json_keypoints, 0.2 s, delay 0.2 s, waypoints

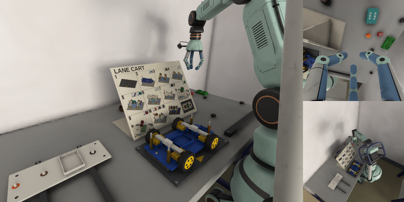R 433 -210 225, 0 1 -100, -22 -97 -1, 35, tips 0 -25 146, 22 13 147, -22 13 147. Base. Camera -90 543 360, 71 -60 -37, -64 -77 0
{"arm": {"points": [432.9, -211.1, 345.3, 439.2, -182.9, 225.6, 426.9, -236.8, 225.0], "thumb": [0.0, -25.5, 146.2], "index": [22.3, 12.9, 146.5], "middle": [-22.3, 12.7, 146.9]}, "base": [0.0, 0.0, 0.000]}

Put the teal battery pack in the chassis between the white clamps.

{"arm": {"points": [521.6, -244.6, 278.6, 528.4, -217.7, 158.7, 516.0, -271.2, 158.6], "thumb": [0.0, -25.3, 146.2], "index": [22.4, 12.8, 146.5], "middle": [-22.2, 12.7, 147.0]}, "base": [-0.4, 0.0, 0.000]}
